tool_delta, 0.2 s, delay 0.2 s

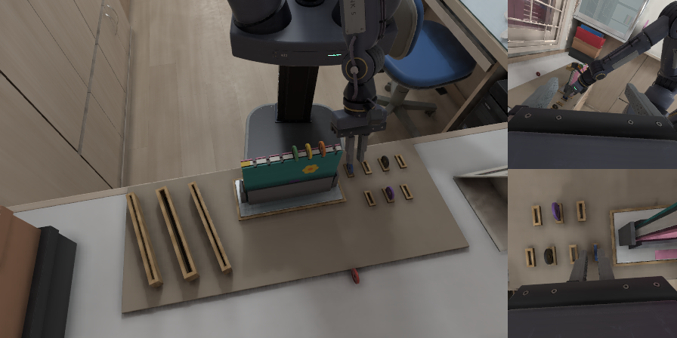R 218 621 405, 7 91 -42, -99 0 -17, 16. L 474 346 578, -89 7 -45, -44 -31 84, 110. Camera 684, -4 85 52, 100 4 0

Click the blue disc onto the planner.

R490506523 L500500500500500500500
